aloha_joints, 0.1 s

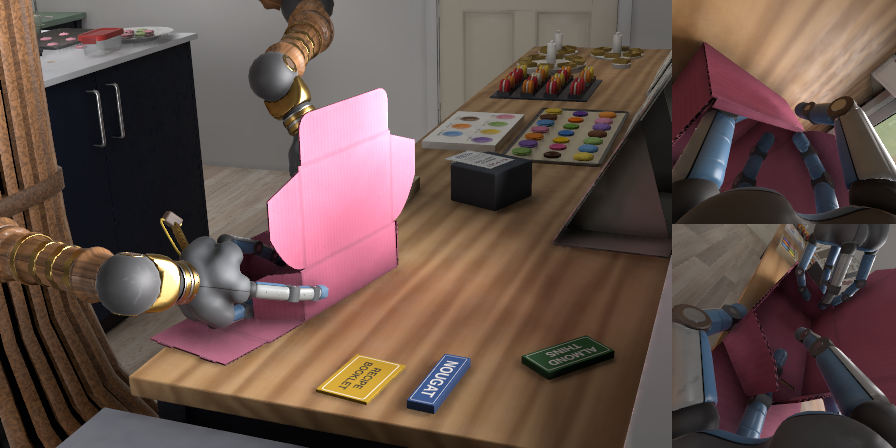R joints 68 5 -52 90 74 -94 1, 592 -151 839, 22 92 -34, 97 -23 1, 155, tips 0 -79 179, 32 5 189, 1 95 179, -12 6 183. L joints 41 62 -111 113 20 -73 -13, 678 46 878, 59 -9 -80, 16 99 1, 50, tips 0 35 179, 38 -3 180, 0 -35 179, -34 -1 180. Torso joints 417. Base. Camera 1238 -1339 1411, -38 86 -34, 92 39 -5
[0.719, 1.080, -1.932, 1.969, 0.351, -1.277, -0.234, 0.26, 0.000, 0.035, 0.179, 0.038, -0.003, 0.180, 0.000, -0.035, 0.179, -0.034, -0.001, 0.180, 1.192, 0.082, -0.900, 1.579, 1.293, -1.641, 0.026, 0.79, 0.000, -0.079, 0.179, 0.032, 0.005, 0.189, 0.001, 0.095, 0.179, -0.012, 0.006, 0.183, 0.417, 0.000, 0.000, 0.000]

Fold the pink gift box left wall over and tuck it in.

[0.709, 1.093, -1.935, 1.947, 0.390, -1.281, -0.266, 0.26, 0.000, 0.035, 0.179, 0.050, 0.028, 0.180, 0.000, -0.035, 0.179, -0.022, 0.000, 0.175, 1.194, 0.085, -0.892, 1.538, 1.329, -1.632, 0.002, 0.72, 0.000, -0.072, 0.180, 0.032, 0.005, 0.189, 0.000, 0.086, 0.181, -0.032, 0.004, 0.189, 0.416, 0.000, 0.000, 0.000]
